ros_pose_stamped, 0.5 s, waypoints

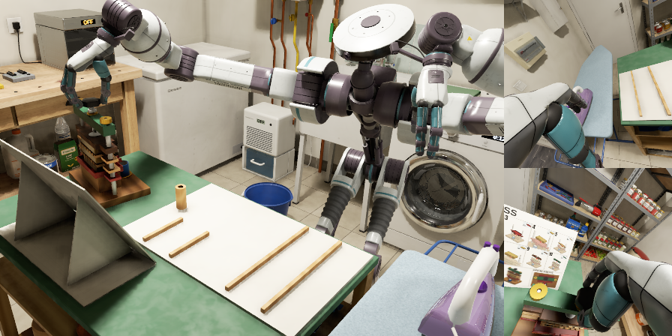R 745 -609 286, 0 1 -100, 80 -59 -1, 46, tips 21 24 153, 34 90 155, 8 90 154. L 514 251 286, 0 0 -100, -94 -34 0, 119, tips 21 14 152, 30 -130 154, 6 -130 154. Camera 1583 394 684, -78 -44 -44, -50 87 3
right_pose: {position: {x: 0.7447, y: -0.6086, z: 0.2858}, orientation: {x: -0.893, y: -0.451, z: -0.002, w: 0.005}}
right_gripper: {position: 0.0458}
right_thumb: {thumb_x: 0.0208, thumb_y: 0.0236, thumb_z: 0.1533}
right_index: {index_x: 0.0337, index_y: 0.0897, index_z: 0.1547}
right_middle: {middle_x: 0.0084, middle_y: 0.0899, middle_z: 0.1541}
left_pose: {position: {x: 0.5139, y: 0.2513, z: 0.2863}, orientation: {x: 0.819, y: -0.574, z: -0.001, w: 0.001}}
left_gripper: {position: 0.1190}
left_thumb: {thumb_x: 0.0214, thumb_y: 0.0136, thumb_z: 0.1519}
left_index: {index_x: 0.0299, index_y: -0.1296, index_z: 0.1536}
left_middle: {middle_x: 0.0058, middle_y: -0.1301, middle_z: 0.1545}

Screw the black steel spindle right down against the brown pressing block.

right_pose: {position: {x: 0.7457, y: -0.6080, z: 0.2858}, orientation: {x: -0.885, y: -0.465, z: 0.000, w: 0.001}}
right_gripper: {position: 0.0518}
right_thumb: {thumb_x: 0.0210, thumb_y: 0.0201, thumb_z: 0.1534}
right_index: {index_x: 0.0338, index_y: 0.0937, index_z: 0.1548}
right_middle: {middle_x: 0.0084, middle_y: 0.0939, middle_z: 0.1542}
left_pose: {position: {x: 0.5143, y: 0.2514, z: 0.2858}, orientation: {x: 0.819, y: -0.574, z: 0.000, w: 0.001}}
